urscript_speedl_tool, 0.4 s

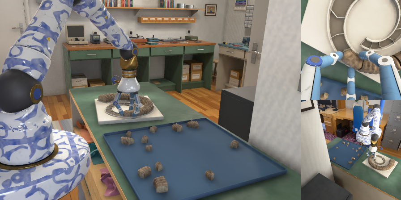R -82 403 1048, -1 100 0, 95 1 32, 42, tips 0 -29 146, 25 14 146, -25 15 146. Base. Camera 441, 1 32 95, 100 -2 0

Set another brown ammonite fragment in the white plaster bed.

speedl(in_tool([0.000, -0.003, -0.053, 0.00, -0.01, 0.05]), a=5)
rq_move(184)
set_thumb([0.000, 0.000, 0.000])
set_index([0.000, 0.000, 0.000])
set_middle([0.000, 0.000, 0.000])
set_base([0.000, 0.000, 0.000])
